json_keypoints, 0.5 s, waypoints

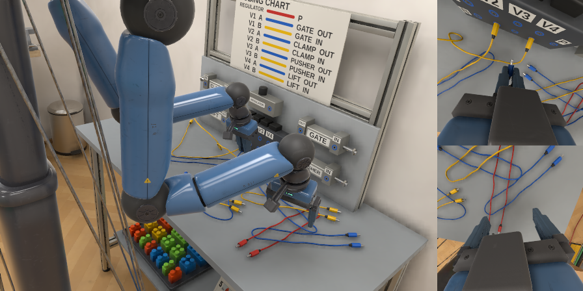R 402 -319 130, 32 12 -94, 35 -94 0, 94. L 571 28 100, 34 6 -94, 17 -99 0, 12. Base. Camera -240 -741 702, 59 65 -48, 77 -64 8
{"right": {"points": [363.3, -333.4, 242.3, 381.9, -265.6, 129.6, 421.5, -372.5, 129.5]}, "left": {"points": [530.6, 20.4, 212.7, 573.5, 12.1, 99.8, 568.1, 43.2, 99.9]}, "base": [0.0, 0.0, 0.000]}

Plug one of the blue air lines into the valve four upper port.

{"right": {"points": [363.2, -333.3, 242.5, 381.8, -265.4, 129.9, 421.4, -372.3, 129.6]}, "left": {"points": [574.1, 3.9, 224.5, 615.2, -6.0, 111.8, 615.2, 14.0, 111.8]}, "base": [-0.2, 0.0, 0.000]}
